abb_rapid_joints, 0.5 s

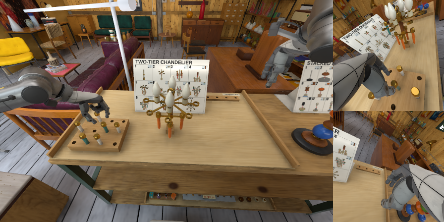R joints 120 91 -102 132 79 -80 90, 562 -339 1113, 0 0 -100, 91 -42 0, 46, tips 13 19 134, 25 82 135, 7 82 135, -11 44 71. L joints 34 89 -29 130 97 -54 6, 515 310 935, -10 -10 -99, -70 71 0, 22, tips 14 -24 134, 16 -77 136, 7 -47 80, -11 -43 71. Torso joints 628. Base. Camera 137 4 1333, 74 3 -67, 4 -100 0
T_ROB_R: MoveAbsJ [119.6,90.8,-101.9,132.4,78.7,-79.7,90.2], vmax, fine, tool0;
T_ROB_R: g_MoveTo 46.4;
T_ROB_R: Set_thumb [13.4,19.4,134.3];
T_ROB_R: Set_index [25.4,82.1,135.2];
T_ROB_R: Set_middle [6.9,81.8,135.0];
T_ROB_R: Set_ring [-10.9,43.7,71.0];
T_ROB_L: MoveAbsJ [33.5,88.5,-28.8,129.8,97.3,-53.8,6.0], vmax, fine, tool0;
T_ROB_L: g_MoveTo 21.9;
T_ROB_L: Set_thumb [14.2,-23.9,134.4];
T_ROB_L: Set_index [16.2,-77.4,135.8];
T_ROB_L: Set_middle [6.8,-46.6,79.9];
T_ROB_L: Set_ring [-10.6,-43.4,71.4];
Set_torso [627.9];
Set_base [0.0,0.0,0.0];

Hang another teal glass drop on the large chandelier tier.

T_ROB_R: Set_thumb [13.9,18.9,134.6];
T_ROB_R: Set_index [25.4,82.2,135.2];
T_ROB_R: Set_ring [-10.9,43.3,70.4];
T_ROB_L: MoveAbsJ [31.1,86.5,-30.9,129.8,92.7,-51.8,6.2], vmax, fine, tool0;
T_ROB_L: g_MoveTo 0.0;
T_ROB_L: Set_thumb [16.8,-38.1,134.4];
T_ROB_L: Set_index [17.3,-63.9,135.9];
T_ROB_L: Set_middle [6.6,-46.6,79.9];
T_ROB_L: Set_ring [-10.6,-43.6,71.4];
